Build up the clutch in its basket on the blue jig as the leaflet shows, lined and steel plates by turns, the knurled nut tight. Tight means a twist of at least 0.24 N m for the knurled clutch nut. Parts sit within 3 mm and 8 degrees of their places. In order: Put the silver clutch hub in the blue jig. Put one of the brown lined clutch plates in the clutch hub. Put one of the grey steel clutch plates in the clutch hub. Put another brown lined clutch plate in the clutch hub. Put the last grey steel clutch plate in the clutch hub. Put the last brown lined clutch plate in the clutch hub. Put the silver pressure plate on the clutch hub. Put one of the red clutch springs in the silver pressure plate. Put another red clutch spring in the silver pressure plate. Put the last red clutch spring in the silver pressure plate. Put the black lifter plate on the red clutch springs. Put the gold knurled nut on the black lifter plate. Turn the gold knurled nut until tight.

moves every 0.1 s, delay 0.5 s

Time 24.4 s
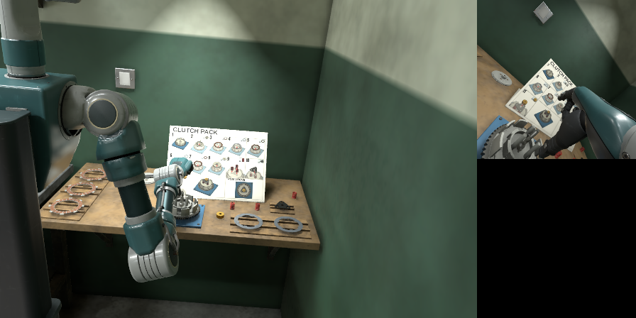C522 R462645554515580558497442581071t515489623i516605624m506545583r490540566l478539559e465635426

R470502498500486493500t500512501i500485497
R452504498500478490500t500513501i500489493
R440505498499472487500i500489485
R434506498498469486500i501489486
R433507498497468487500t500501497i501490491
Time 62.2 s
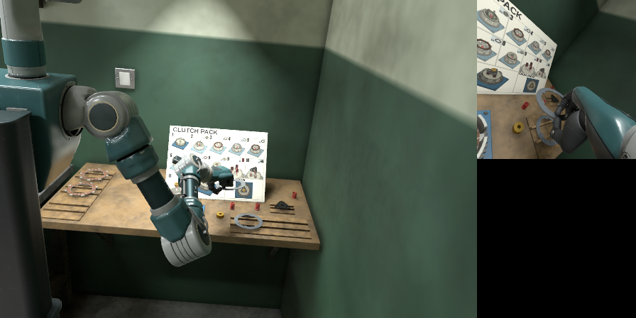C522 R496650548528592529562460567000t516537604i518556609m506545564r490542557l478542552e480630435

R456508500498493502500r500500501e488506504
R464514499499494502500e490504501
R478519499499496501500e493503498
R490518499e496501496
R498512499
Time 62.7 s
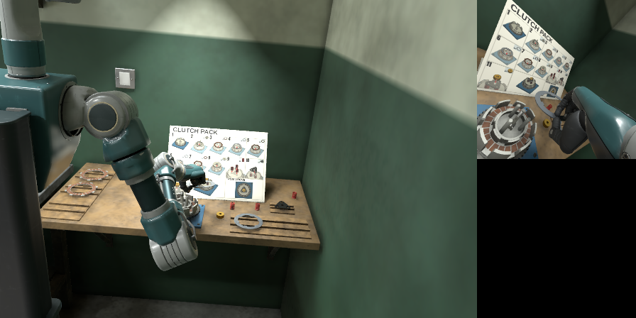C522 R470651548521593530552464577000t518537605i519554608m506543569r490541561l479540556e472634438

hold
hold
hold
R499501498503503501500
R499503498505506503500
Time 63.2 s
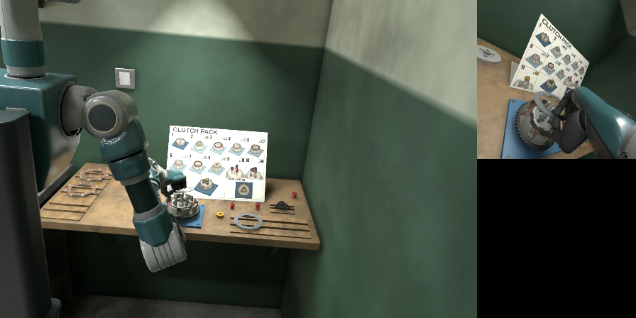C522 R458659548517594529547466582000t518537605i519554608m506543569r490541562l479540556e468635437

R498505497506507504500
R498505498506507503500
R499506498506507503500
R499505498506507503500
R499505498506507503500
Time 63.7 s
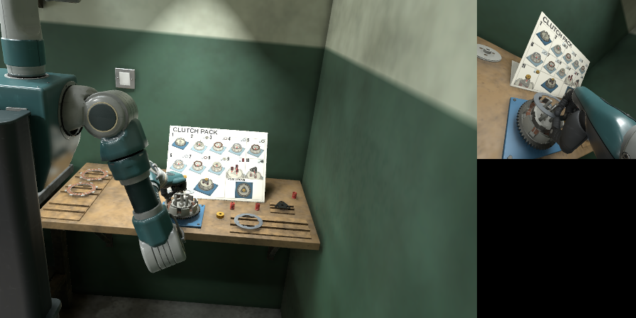C522 R458660548517594531550465579000t518537605i519554608m506543569r490541562l479540556e466636436

R499504498505506503500
R499502498503503502500
hold
hold
hold
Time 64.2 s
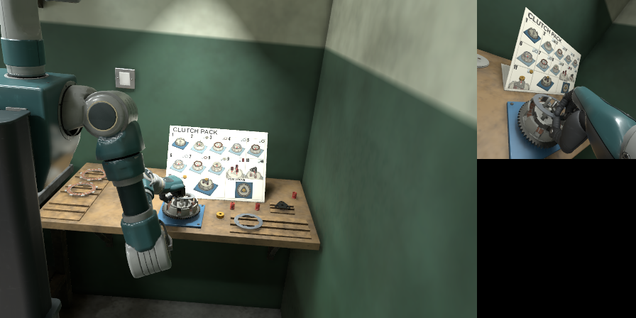C522 R458663548515591539562460567000t518538604i519554609m506543569r490541562l479540556e458638432

hold
R500502501
R501505503
R501507503
R500508501
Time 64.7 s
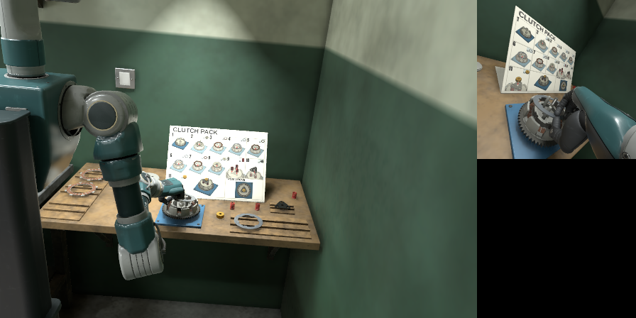C522 R458664548515590541565460564000t518538604i519554609m506543569r490541562l479540556e456638432

R499508499
R499507498
R499505499
hold
hold
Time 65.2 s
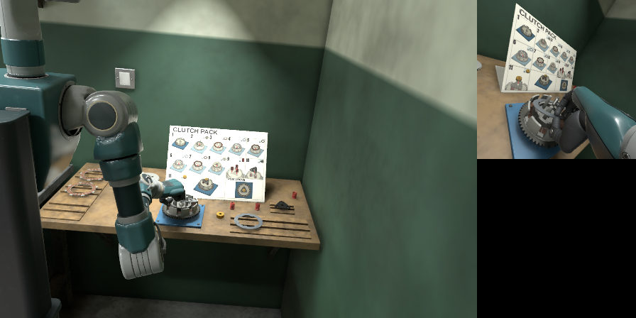C522 R458666549515590541565460565000t518537605i519554609m506543569r490541562l479540556e456638432

hold
R500499499500498500500
R501498499500496500500
R501498499500495500500
R500499500501495500500
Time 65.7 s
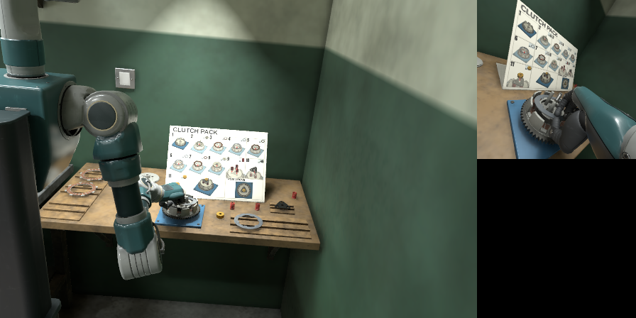C522 R458669549515590541565460565000t518536605i519554608m506543569r490541562l479540556e456638432

R500501500500495500500t500503499m500500501
R500502500500495500500t500503499i500498499
Rt500503499
Rt500504498i500497499m500500499
R499499499t500505498i501496499r500500499
Rt500506497
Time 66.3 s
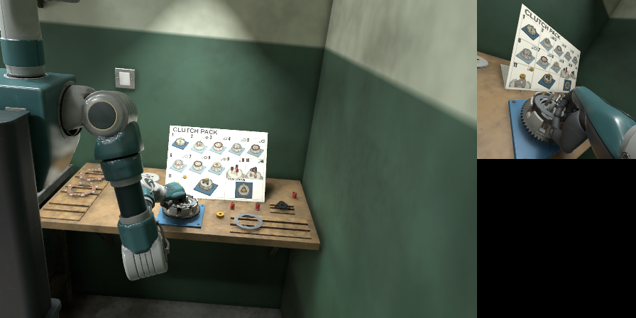C522 R458669549512590543560459569000t518537605i520551606m506543569r490541562l479540556e460637431

Rt501507497i501495498m500501499l500501499
R499500498t501508496i501494497r500500499
R498501498t501510496m500500499
Rt501511494i501493496m500500499r500500499l500500499
hold
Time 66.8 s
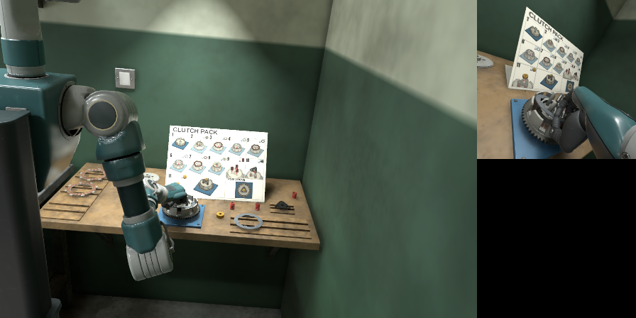C522 R458669549510590543558460571000t518538606i520550606m506543569r490541561l479540556e462637430

Rt501511494i502491495m500500498r500501498l500500499
Rt501512493
Rt501513493i502490494l500501499
Ri502490493
Rt502514492i503489493m500501499r500500499l501500499
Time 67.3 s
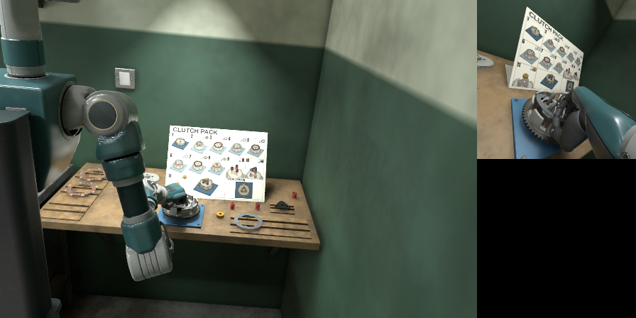C522 R458669548510590543558460571000t518539607i520549606m506544568r490541560l478540554e461637430

R500500500t502515491i503488492
Rt502516490m500500499l500500499
Ri503487491m500500499r499501499
Rt502517489i503487490l500501499
Rm500500498r500501499
Rt501514492i502490493r500500499
Rt501511494i502492495r500500499l500500499
Rt501508495i501494496
Rt501507496i501496497m500501500
Rt500506497i500497498
Rt500505498m500500502r500500501l501500501
Rt500504498i500498499r500499502
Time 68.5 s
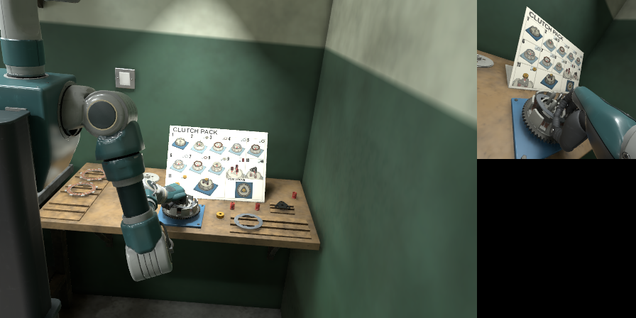C522 R458669548510590543558460571000t518538607i520549607m507545563r490543556l478542551e462637430

Rt500501499i499503500m500498504r500498503l500500503
Rt500497499i499509501m500499508r500498506l500499503
Rt500496500i499510501m500499505r500499504l500498505
Rt500496500r500500503
Rm500500502r500500502
Rt500498500m499500504r500500502l500500502
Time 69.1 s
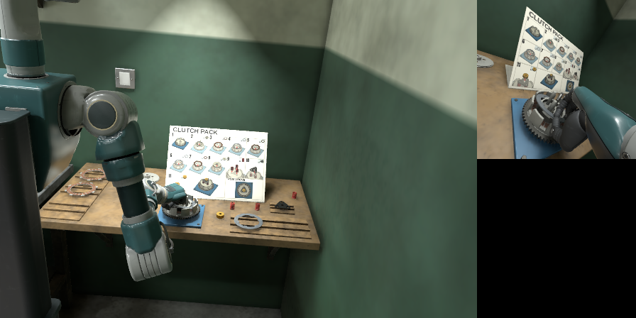C522 R458669548510590543558460571000t517538607i519550607m507544565r490542558l478542552e462637430

R499500499t500499500r500500502
Rr500500502l501500501
Rl501500501
R499496499e506499501
R499489499l500499501
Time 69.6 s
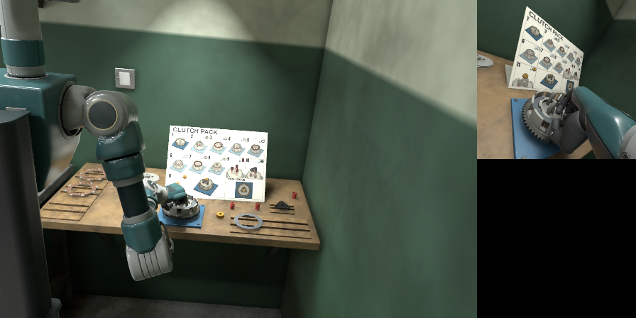C522 R458670549510590543558460571003t517534606i518560608m506543572r490540564l478540558e462637430

R499478500
R499468499
R500460502503500499500t500501500
R503457508508500498500e508498506
R505462512512500498500
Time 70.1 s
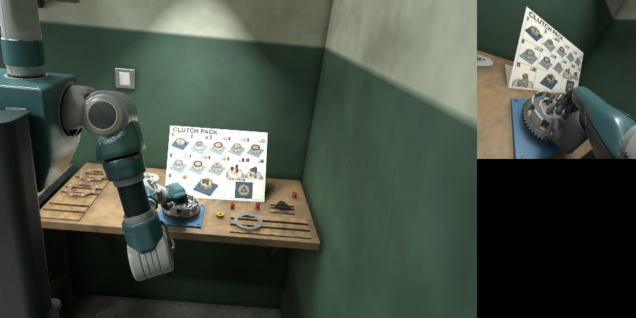C522 R458668548510590543558460571003t517534606i518560608m506543574r490540566l479539559e463636430

R505474512513500498500
R502485509510499498500
R500494504
R499498500502500500500
R499500499
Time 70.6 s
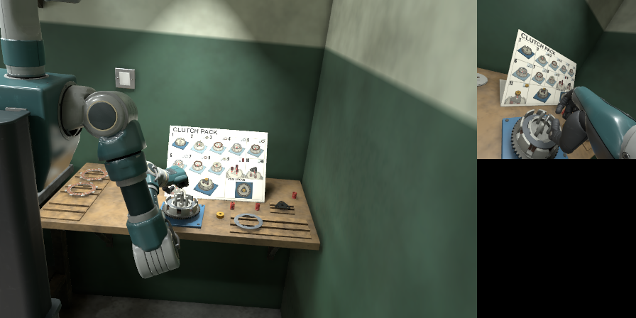C522 R460649552512585551557452567002t517534606i518560608m506543574r490540566l478539560e466636433

hold
R497503495498500499500t500493502i499505500
R494509488495499497500t499488501i498511500
R490515481492498496500t499484500i498515499
R488517477490497495500t498484504i498517505
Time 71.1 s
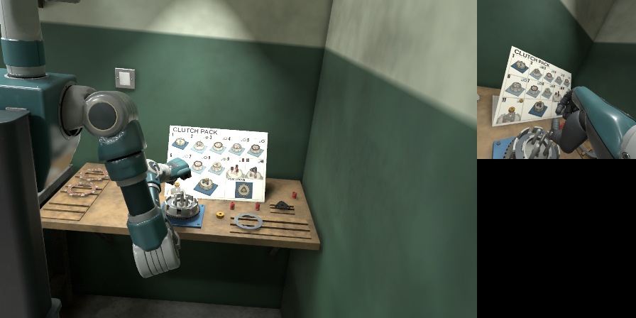C522 R461645554513580559556445562002t517534606i518560608m506543574r490540566l478539560e465636432

R487520476489498495500t497485511i498517514e503497489
R487522477489498494500t499485515i499516516
R489525481490498495500t501486512i500513510
R492529486492498496500t503491505
R496530493495498497500t501496501
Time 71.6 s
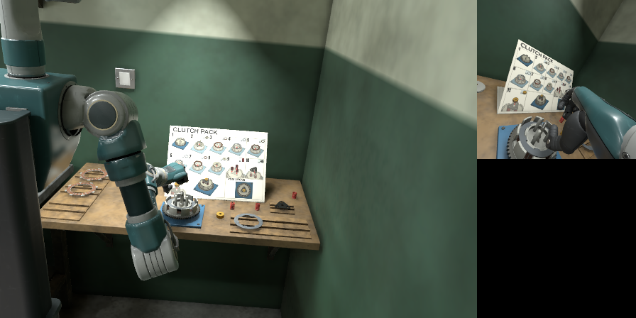C522 R458650548516585551552449569027t516518608i516577609m506543574r490540566l478539560e465635428

R499527499497499499500t500498500
R500519501
R500508501t499499500
hold
hold
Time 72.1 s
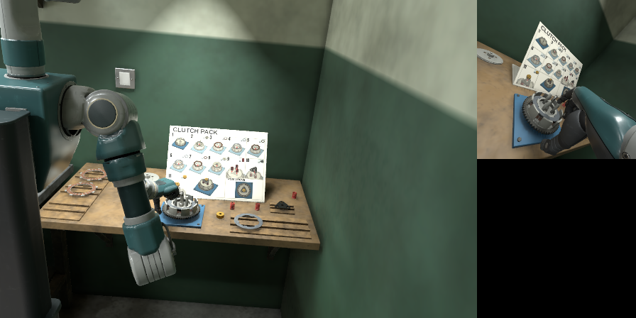C522 R453664539521590538545457578056t517499624i515596626m506543574r490540566l478539560e464635424

R498503499
R498507499
R497509498e501500500
R497508498
R497505498
R497502497
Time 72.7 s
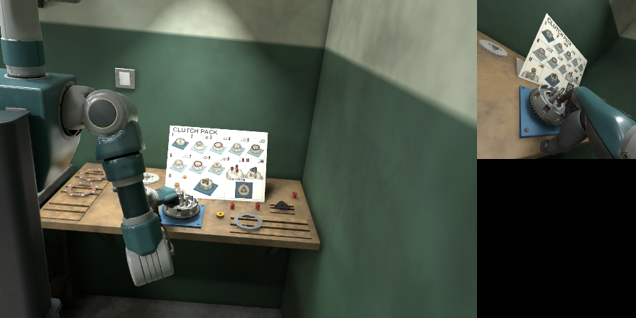C522 R454670539521591537545458579057t516498624i515596626m506543574r490540566l478539560e463635425

R497501497
R497501497
R497502497
R497502498i500499500
hold
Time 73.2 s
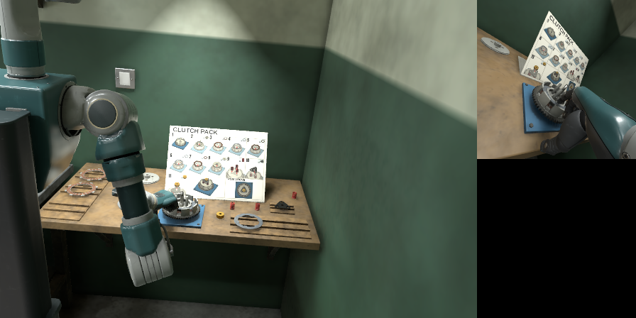C522 R453673539521591537545458579057t516498624i515596626m506543574r490540566l478539560e462635424

R499499499
R499494499
R500490499
R500488500
R499489500
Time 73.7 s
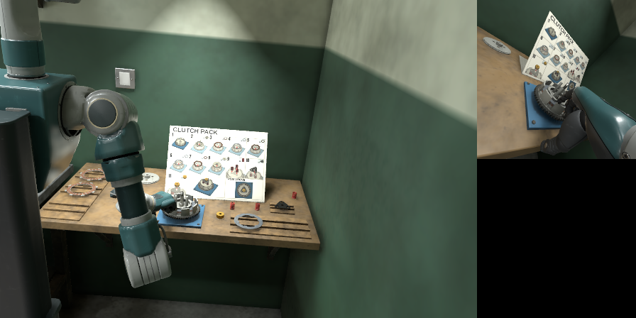C522 R452674538521591537545458579057t515498624i515596626m506543574r490540566l478539560e461635423

R499493500
hold
hold
hold
R499488500t500506500i500495500
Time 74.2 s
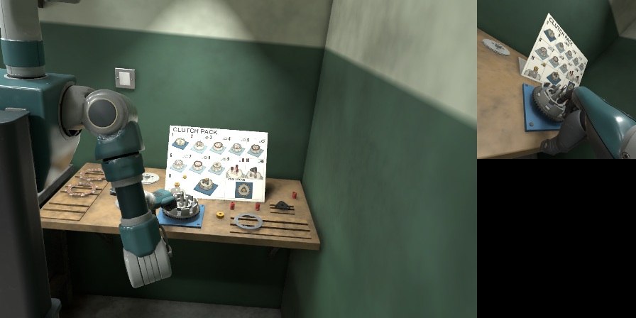C522 R452670537521591537545458579057t515498624i515596626m506543574r490540566l478539560e462635423

R499475501t500509496i500490493
R501462506503500500500t500512488i500489489e508499508
R504457513506499500500t500512483i501489483e511499513
R509461525511499500500t500510487i501490489e511500517
R511470534514498501500t501511493i501490494
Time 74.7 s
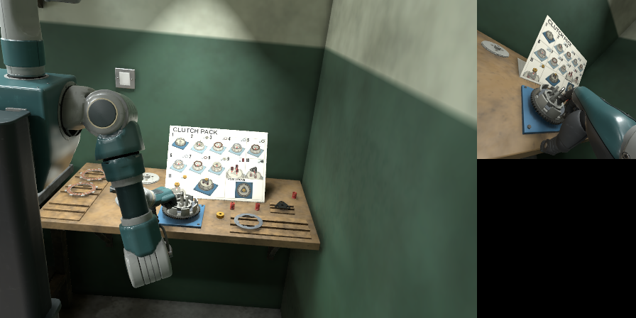C522 R452668538521591537545458579055t516499624i515594626m506543574r490540566l478539560e462635423

R510479532513498501500t500504499i499500500
R507486523510499501500t501509498i501492497m501500498r500500498l501501498
R503492511506500500500t500502499i500496499m501500500r500500501l501500500
Ri501496500r500500501
Rt500499500i500500501m500500501l500500501
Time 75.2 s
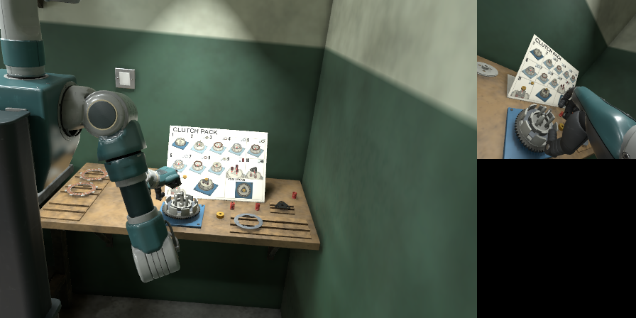C522 R455649548520585549544448573025t516518607i516574608m506543574r490540566l478539560e467635430

Rt500501500i500497499
R497500500500499500500t500500501i500499500
R486501501500496499500t500503499i500497499r500500499l500500499
R472503503500492498500t501501500i500501500r500499500l501500500
R455505505500488498500i500502500r500499500l501500500e496502508
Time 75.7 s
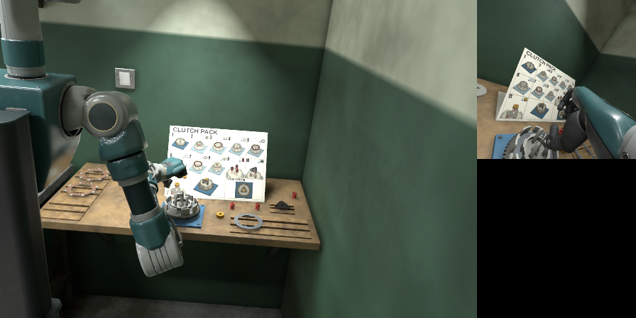C522 R457645554519580557544441568018t517523606i517569608m507543574r490540566l479539560e467636433

R444507507500485498500t500499501r500500501l500500501e495503513
R439508508499483497500i500501501r500501500e493504517
R437508509498482497500e492504521
R437508509495482497500e493503528
R437509509493482497500l500500499e493501534
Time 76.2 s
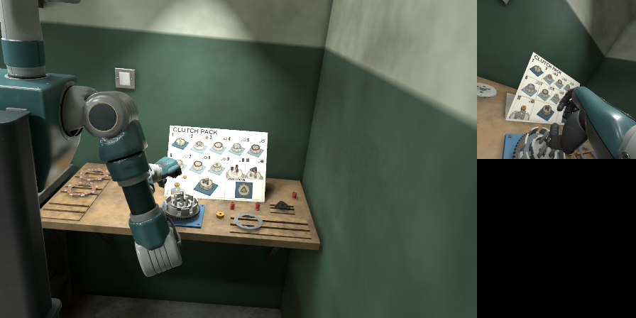C522 R447646556514580559535441572016t517525606i517568607m507543574r490540566l479539560e465636435

R438510509489482497500
R437511510486482496500
R437512511483482495500
R437512511480482494500e479489561
R437513511477482493500e479480570
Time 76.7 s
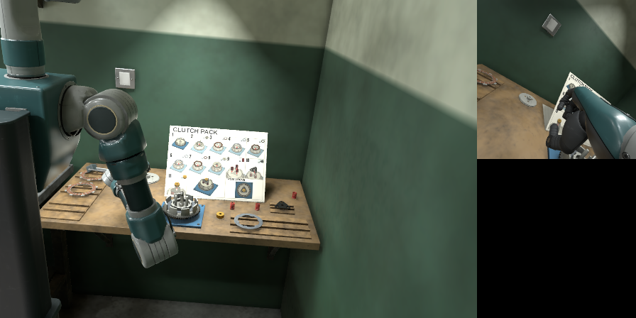C522 R414651562501583556508445583017t517525607i517569608m507543574r490541566l479539560e461638448

R440515512477482493500e470475567
R446522516479484494500e461475554
R455529519482487495500e457476542
R472529518489493497500e467482527
R488524515495497499500
